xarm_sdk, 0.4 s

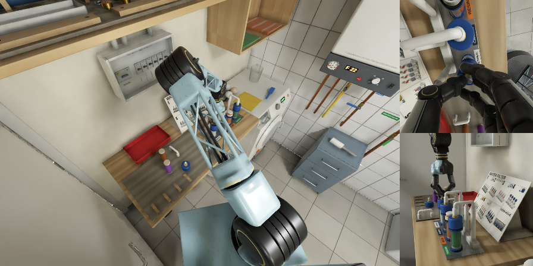R 780 -56 182, 0 0 -100, -94 -34 0, 8, tips 0 -10 175, 30 -4 173, 0 22 179, -30 -4 173. Camera 14 190 1044, 61 -12 -78, -19 -98 0
arm.set_servo_cartesian([780.2, -55.9, 182.0, -179.8, -0.3, -70.0])
arm.set_gripper_position(46)
arm.move_thumb(0.0, -9.9, 175.2)
arm.move_index(30.3, -3.9, 172.9)
arm.move_middle(0.0, 21.6, 179.4)
arm.move_ring(-30.3, -4.3, 172.9)

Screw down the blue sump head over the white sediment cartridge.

arm.set_servo_cartesian([779.0, -57.7, 181.2, -179.9, -0.2, -69.8])
arm.set_gripper_position(70)
arm.move_thumb(0.0, -12.9, 174.8)
arm.move_index(30.3, 0.8, 173.4)
arm.move_middle(0.0, 25.2, 178.8)
arm.move_ring(-30.3, 0.4, 173.4)
